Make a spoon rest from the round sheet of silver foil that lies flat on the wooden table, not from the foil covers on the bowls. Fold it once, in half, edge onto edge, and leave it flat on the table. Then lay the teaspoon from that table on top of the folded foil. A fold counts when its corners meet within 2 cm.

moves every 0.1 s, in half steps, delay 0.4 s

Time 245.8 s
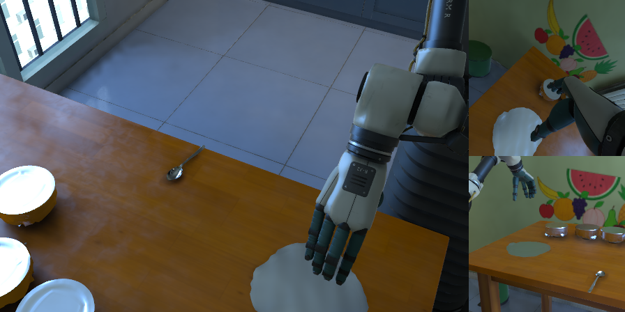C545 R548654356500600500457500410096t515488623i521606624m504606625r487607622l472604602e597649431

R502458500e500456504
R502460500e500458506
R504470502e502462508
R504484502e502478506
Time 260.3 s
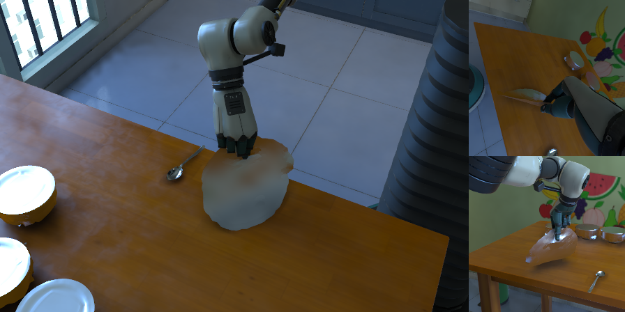C545 R510680428503600509527508404000t514542626i516555626m507544566r490542559l478540553e547619512

R480468466504464502500
R480468468504462502500
R482466468504462504500
R488472476502474504500
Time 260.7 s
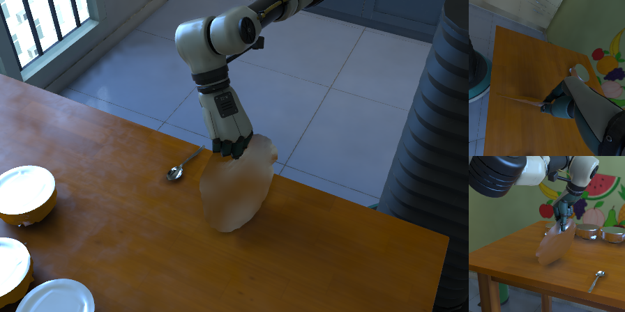C545 R505673421498599511551511415000t514542626i516554626m507544566r490542559l478540553e546623496

R496484490502488502500
hold
hold
hold
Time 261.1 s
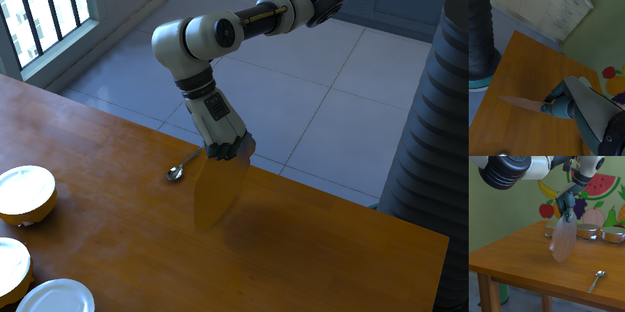C545 R501667414493599512572513432000t514542626i516554626m507544566r490542559l478540553e545621476

hold
hold
R504496502
hold
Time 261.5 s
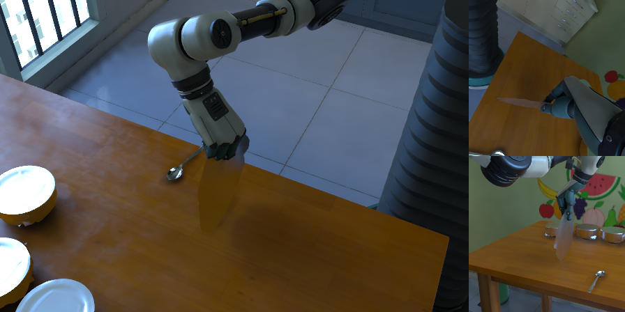C545 R500667414492599512573514434000t514542626i516554626m507544566r490542559l478540553e545620472

R504496502
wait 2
R494512506506500512500
R484528510512500526500
R480536512514498532500
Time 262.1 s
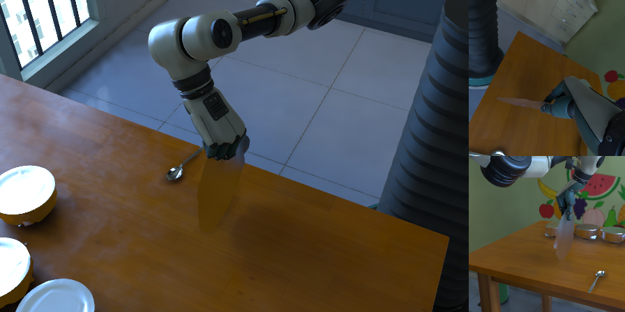C545 R500667414492599512573514434000t514542626i516554626m507544566r490542559l478540553e545620472

R480532512514498532500
R484532512516498532500
R486532508516500534500
R494528506516500534500
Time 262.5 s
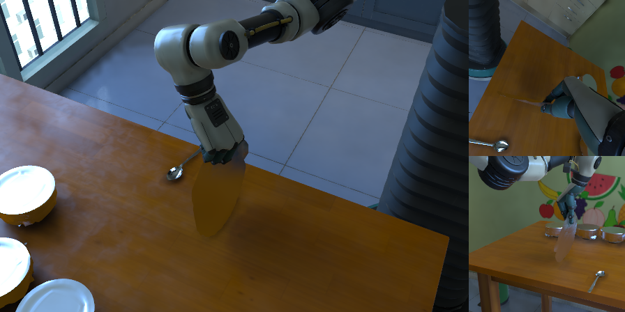C545 R497671416481597518571526435000t514542626i516554626m507544566r490542559l478540553e547622471

R498522504516498532500
R500520502514498532500
R502522502514500532500
R502524502516500534500
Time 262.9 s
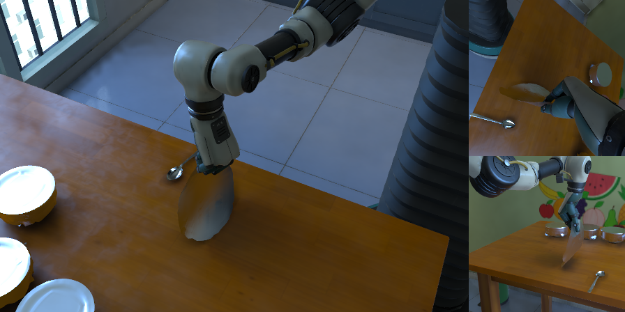C545 R492678418460587528563549439000t514542626i516554626m507544566r490542559l478540553e552627469

R500520502516500532500
R502512502510500520500
hold
hold
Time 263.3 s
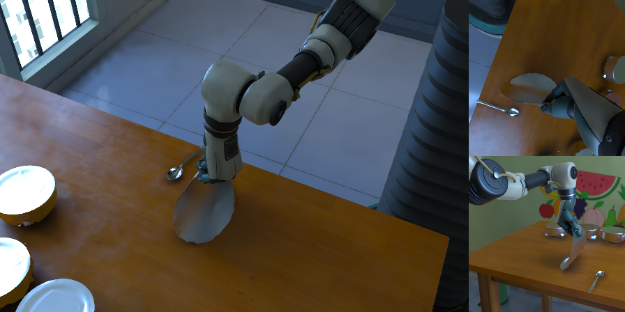C545 R491683419441572537550568446000t514542626i516554626m507544566r490542559l478540553e561633466

hold
hold
R504506500506500514500
R506514498512500526500
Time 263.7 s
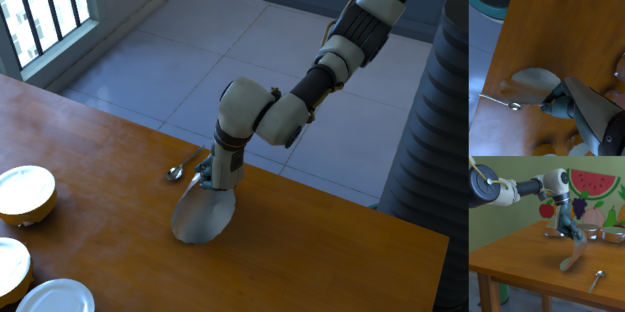C545 R491685419433562541541576450000t514542626i516554626m507544566r490542559l478540553e566635464

R510520498514500530500
R508518498514500532500
R508520500516500532500
R506520500516498532500
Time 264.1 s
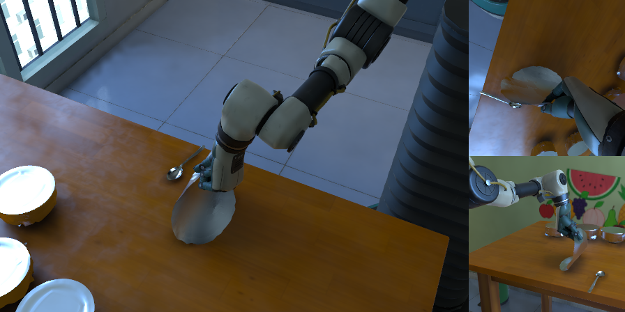C545 R490686419430557542537580452000t514542626i516554626m507544566r490542559l478540553e567636463

R506520498516498532500
R506520498514500530500
R506510498508500520500
hold
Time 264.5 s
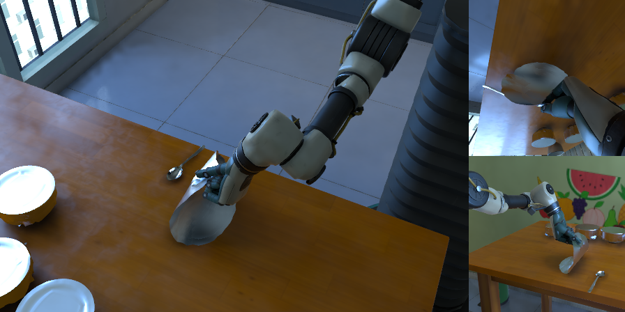C545 R491690419420535548517591462000t514542626i516554626m507544566r490542559l478540553e575639460

R502496502500498502500
hold
hold
R512524496504500508500
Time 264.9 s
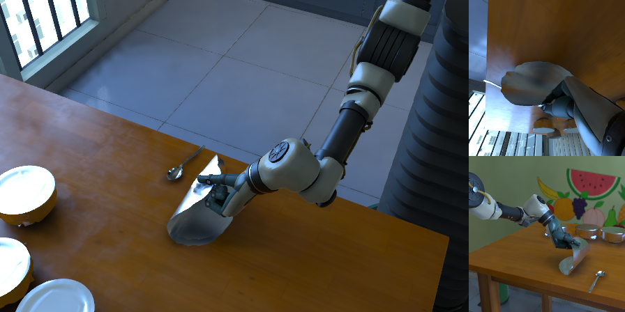C545 R492693418415517550501595470000t513542626i516554626m507544566r490542559l478540553e579639456

R522548490506500512500
R522538490504500510500
hold
hold
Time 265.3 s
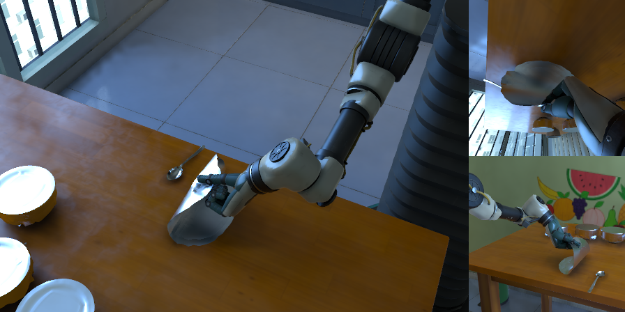C545 R491693419414516549501595470000t513542626i516554626m507544566r490542559l478540553e579639456

hold
hold
R514506496498500496500
R526514490498500492500
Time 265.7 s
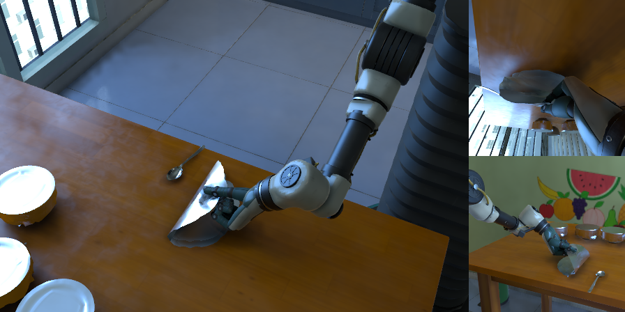C545 R494700417414510550495596472000t513542626i516554626m507544566r490542559l478540553e580637451

R528516488494500486500
R524514490490500480500
R520512494486500474500
R516510496486500470500
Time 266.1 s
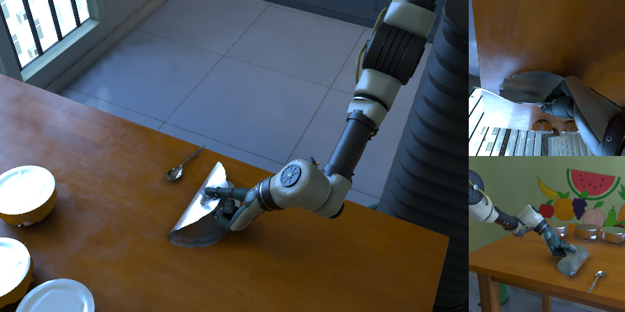C545 R496701417414512550497596471000t513542626i516554626m507544566r490542559l478540553e580637451

R508504498490500480500
hold
hold
hold
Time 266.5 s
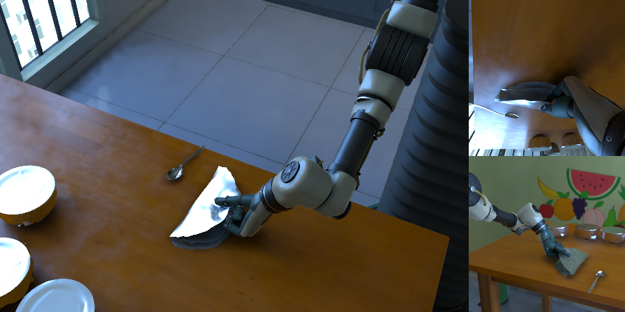C545 R501706414417529548512593464000t513542626i516554626m507544566r490542559l478540553e582638452

R502492500
R506490498t502503499i501496499m500500502r500500502l501500502
R522488492t501492499i499506499m500500506r500499504l500500502
R540486484t502487499i499511499l500499505
R548484479t501486498i498513499m500500506l500499504
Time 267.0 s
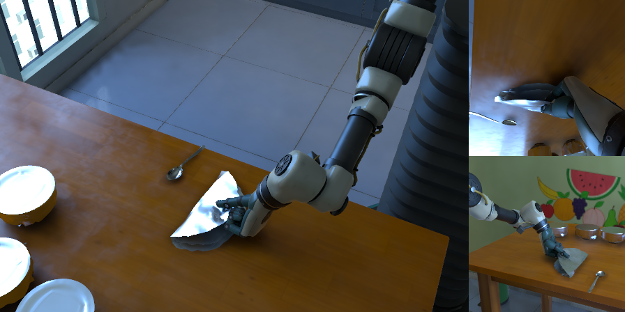C545 R501707414419536547518591462000t514542626i516554626m507544566r490542559l478540553e581638453

R544480479500502498500t501497499i500503500r500500502l500499504
R532478486496504492500t500491500i500509500r500500502
R518474492490508484500t500490500i500510500r500500502
R508472496486510478500r500500502
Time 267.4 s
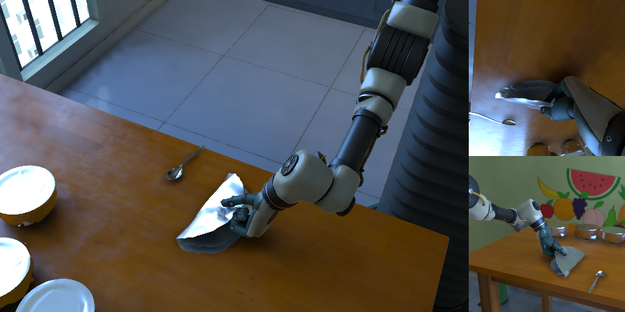C545 R505705412419536547518591462000t515537625i516557625m507544571r490541562l478540556e584640453

R504470498484512474500
R502468500484512472500
R500466500482512472500
R498466500482512474500
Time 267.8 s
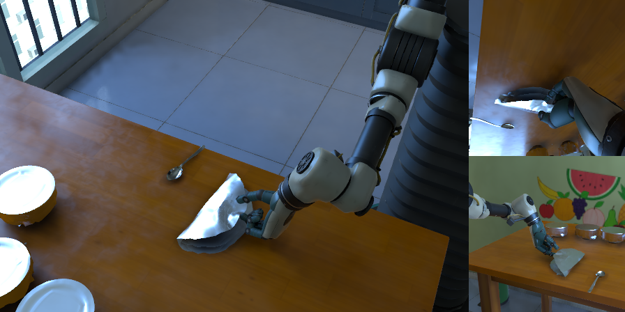C545 R512701409423542548522588458015t515526625i515569625m507544574r490540564l478539560e588641454

R498466500484512472500
R498466500484512472500
R498466502484512474500
R500478502490508484500
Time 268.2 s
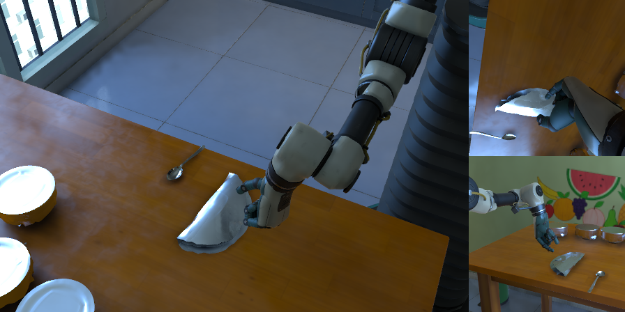C545 R513696408437562547534577445024t515520624i515574625m507544574r490540566l478539560e582640456

hold
hold
hold
R494502506492512498500t500488500i500512500
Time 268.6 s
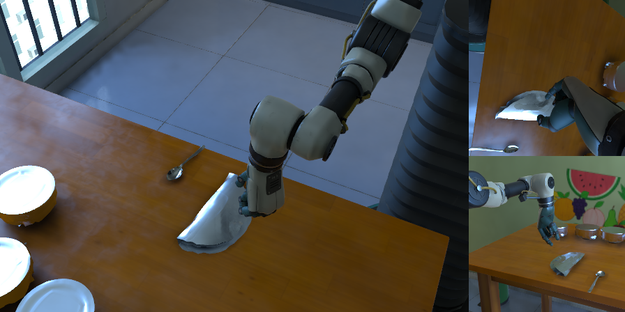C545 R513691408454578543542562434024t515519624i515574625m507544574r490541566l478539560e574638460

R486506510484524498500t500476500i500524500
R482508514482530498500t500470499i500529499
R482510512482530498500i500520498
R482510510480530498500
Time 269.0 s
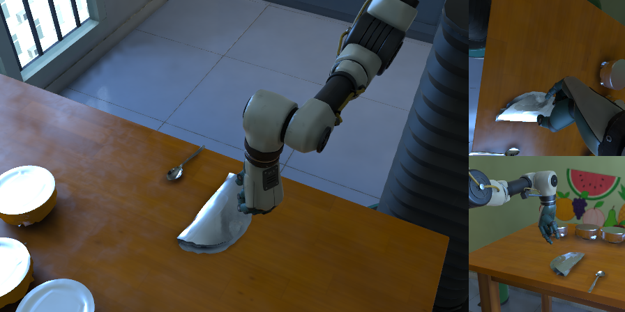C545 R513690408457579543543560433024t515519624i515574625m507544574r490541566l478539560e573638460

R484510512480530498500
R484508512480530498500
R482508512480528498500
R482504514480528498500
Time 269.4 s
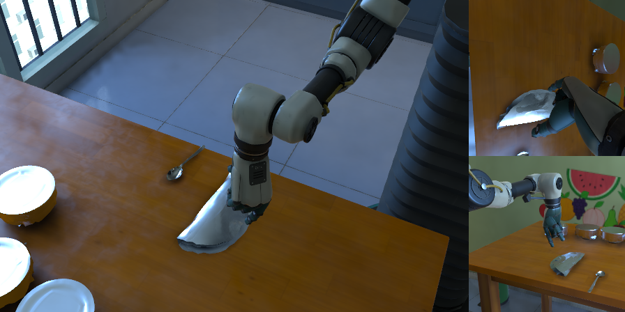C545 R509692410466585540530550419068t515491624i515603624m507544574r490541566l478539560e569638467

R482504514482530498500
R484502514482530498500
R484500512482530498500
R484500512480528498500
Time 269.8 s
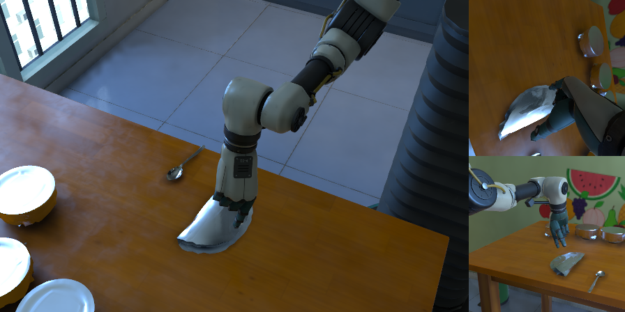C545 R505695412476591534511538408071t515488623i515605624m507544574r490541566l478539560e566638475

R482498512480528498500
R484496512480530498500
R484496512482530498500
R486498512482530498500
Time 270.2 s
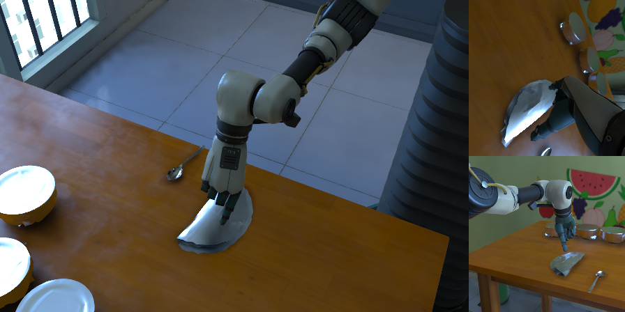C545 R502696415484595526491525404071t515488623i515605624m507544574r490541566l478539560e564638483

R486500512482528498500
R488508510484526498500
R488516510486522500500
R494534506492512500500
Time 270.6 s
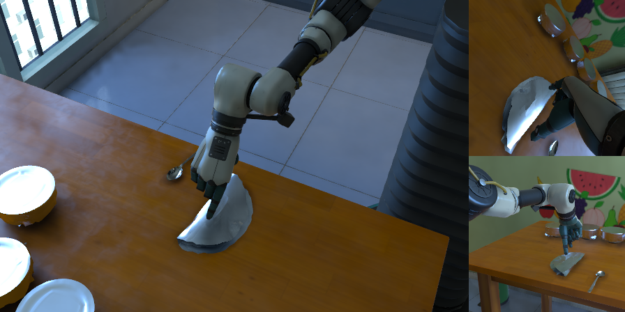C545 R498697417491598515471512405071t515488623i515605624m507544574r490541566l478539560e562637491

R500548502
R504540498
R508526496
R510516496
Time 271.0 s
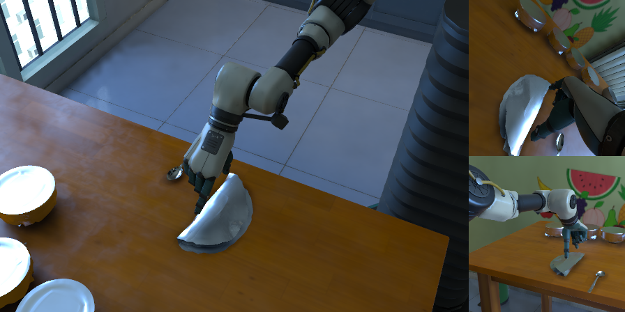C545 R495699419494600505453501412071t515488623i515605624m507544574r490541566l478539560e563637495

R512514496
R508510496
R506506498
R504500498
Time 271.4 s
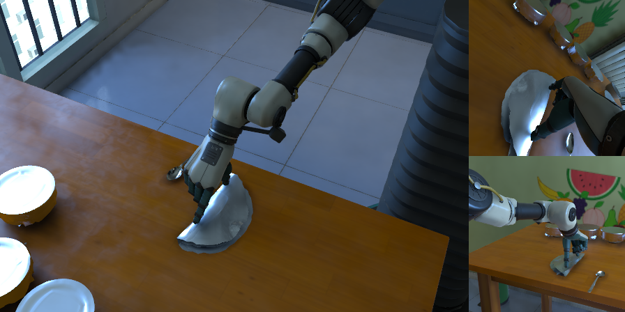C545 R495707419494600504452500412071t515488623i515605624m507544574r490541566l478539560e565639492

R504492498t500510501i500495501
R502466498t500516501i500489501
R502436500t500515501i500488501
R502422502t500512500i500487500
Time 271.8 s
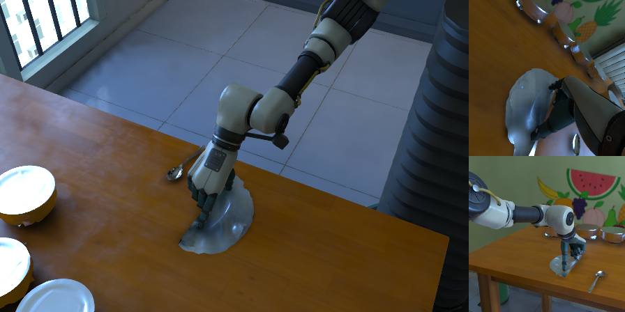C545 R496710418494600504452500412071t515488623i515605624m507544574r490541566l478539560e567640490

R502424500t500506500i500494500
R502452500t500505500i500494500
Rt500508500i500492501
R502496500t501522498i501478499m500500497r500500498l501501498
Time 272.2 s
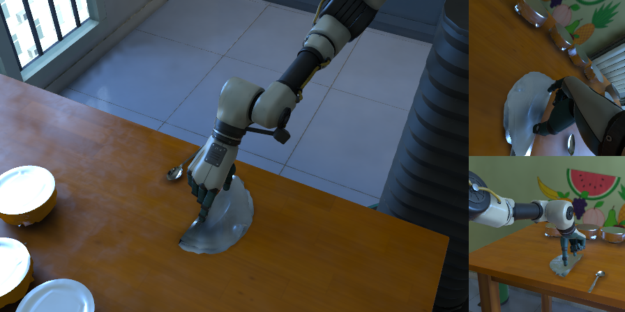C545 R497704418494600504452500412052t515502624i515595625m507544574r490541566l478539560e566639493

R502496498t500505500i500493500m500499500r499500500l501500500
R500496500500502500500t500501500i500498500r500500501
R486498508498514500500t499499500i499497500m500500502
R472498516498528500500t500502500i500495500
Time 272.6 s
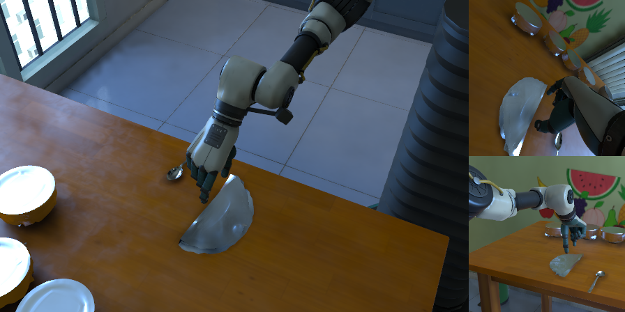C545 R497694418494600504452500412040t515510624i515586625m507544574r490541566l478539560e563637498

R464498520498536500500i500494500
R462498520498536500500t500504500i500497500
R462498518500534500500t500504500
R464498518500534500500i500496499
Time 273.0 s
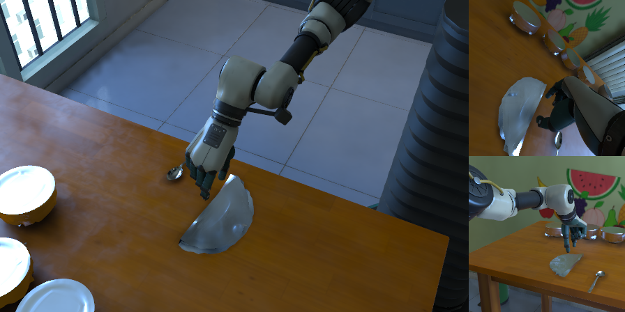C545 R496694418494600503449500414027t515517624i515576626m507543574r490540566l479539560e563637498

R464498520500536500500t501512498i502486497m500500497r500500498l500500498
R464498520498536502500t500503499i500495499m500500499r499500500l500500499
R464498522498536502500t500510498i501490498m500500498r500500498l500501498
R468498522498536500500t499495501i499508502m500500502r500500501l500500501
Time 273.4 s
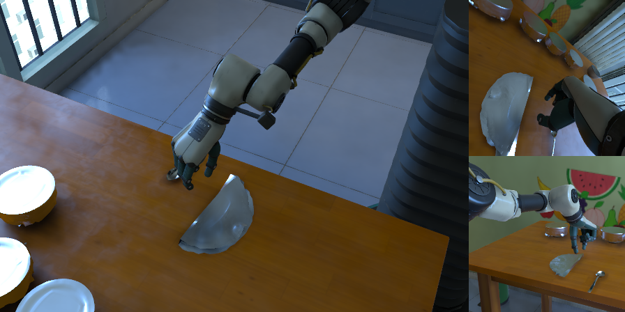C545 R487694423496600503429499430019t515522624i515570625m507544575r490540566l479539560e562636496

R472498522500536500500
R480500526500536500500
R488498524498536502500
R494498522500534502500
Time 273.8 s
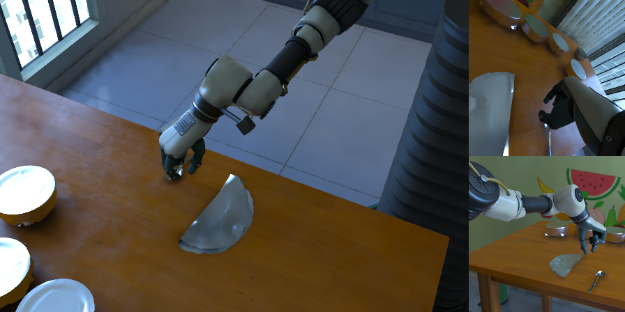C545 R479695427497600503413499451008t515529623i516562624m507544573r490540565l479539559e560636493

R500498520500534500500
R502496522498536500500
R504498524498536500500
R506498524500536500500
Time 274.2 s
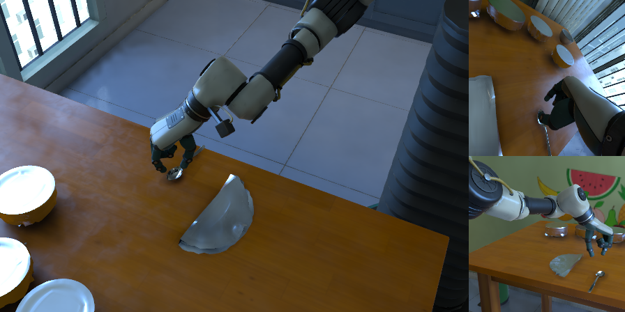C545 R474695432498600502403499476016t515525624i515569626m507544575r490540566l479539560e560635490

R508498524500536500500
R510498524498534500500
R510498524498534500500
R510498524500534498500
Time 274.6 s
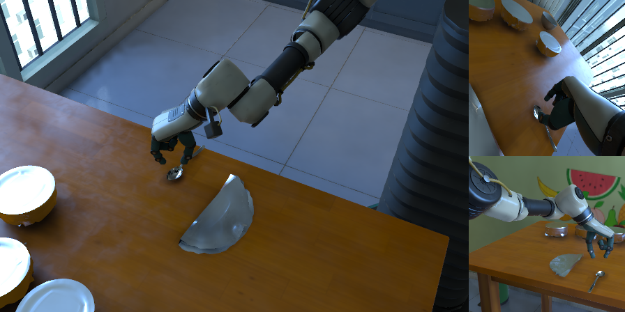C545 R474695437499600502400499501016t515525624i515569626m507544575r490540566l479539560e560636489

R510498524500536498500
R508498522498534500500
R506496514500520500500
hold
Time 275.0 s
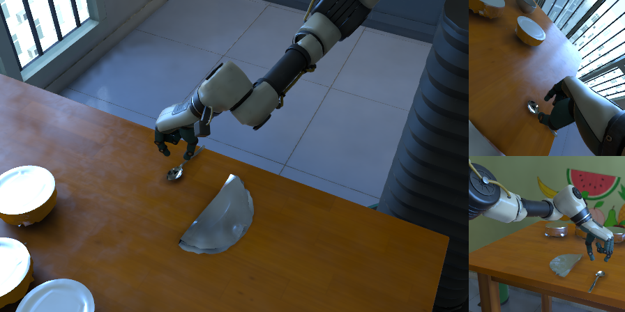C545 R476696442499600501404499527016t515525624i515569626m507544575r490540566l479539560e561637488

hold
R502498500500500500500
hold
R502500500
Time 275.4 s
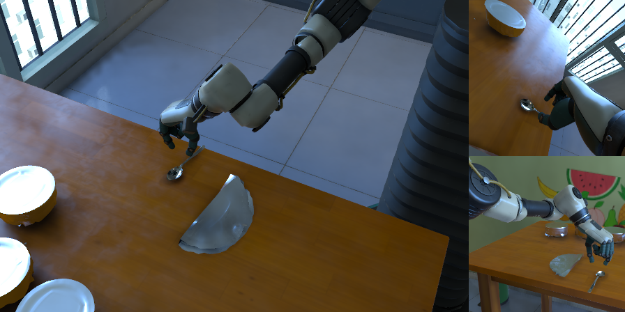C545 R477696446500600500412500547016t515525624i515569626m507544575r490540566l479539560e561637487

R500522502
R500546502
R500550500
R502542498
R502532500
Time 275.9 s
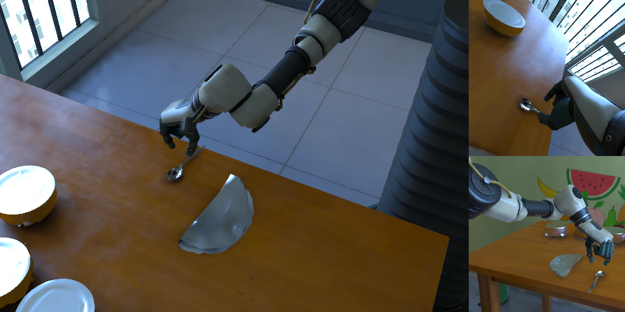C545 R477696446500600500412500547016t515525624i515569626m507544575r490540566l479539560e561637487

R502524500
R502514500
hold
hold
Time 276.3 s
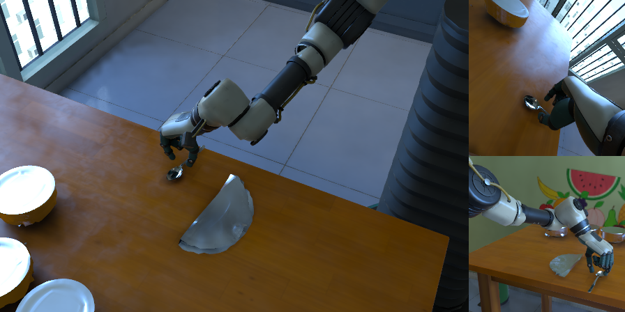C545 R477706447500600500412500547016t515525624i515569626m507544575r490540566l479539560e562637481

Rt500505500i500494500
hold
Ri500494500
Rt500504500i500493499
Rt500503500i500494500
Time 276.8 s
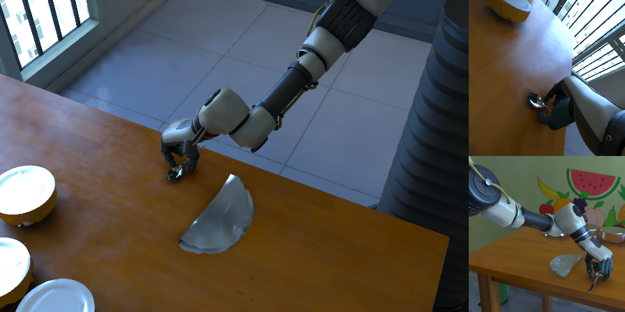C545 R477710446500600500412500547016t515525624i515569626m507544575r490540566l479539560e563637479

Rt500503500i501494500
Rt500504500i500495500
Ri501494500
Rt500504500i501494500
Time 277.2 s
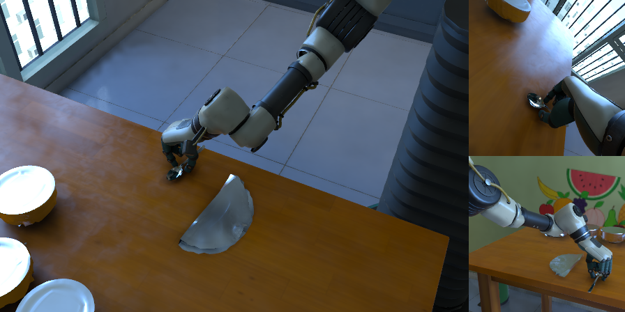C545 R477710446500600500412500547008t515530624i515562626m507544575r490540566l479539560e563637479

Rt500504500i501495499
Rt500504500
Rt500501500
Rt501504498i501495498m500500499r500500499l500500499
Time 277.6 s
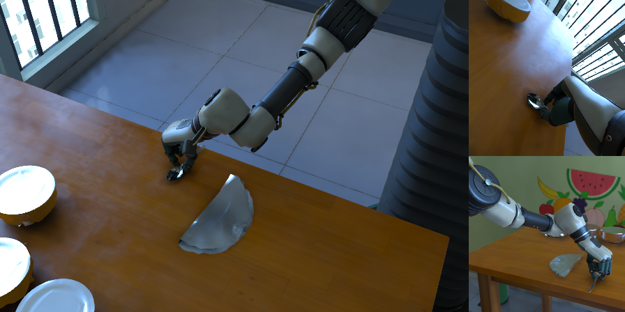C545 R477710446500600500412500547001t515534624i516556626m507544575r490540566l479539560e563637479

Rt501508497i501490497m500500497r500500497l501500498
R502494500t502511496i502489496l501500497
R502488500t501509497i502490496m500500497r500500497
R502480500m500500497r500500497l501500497
